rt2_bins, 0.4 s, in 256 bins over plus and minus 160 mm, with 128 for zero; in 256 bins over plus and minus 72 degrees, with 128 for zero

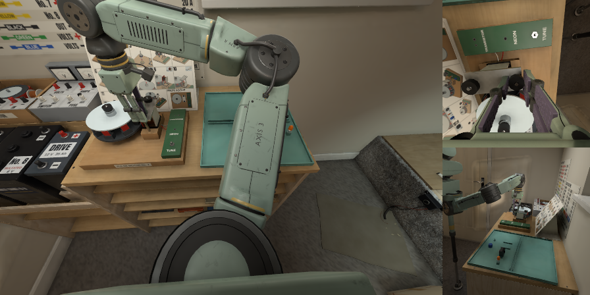R 639 228 146, 0 0 -100, -99 11 0, 27. Base. Head -3 52. Camera 231 -5 467, 62 -4 -78, -6 -100 0

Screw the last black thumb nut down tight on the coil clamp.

0 126 127 128 128 128 110 219 128 128 128 128 128
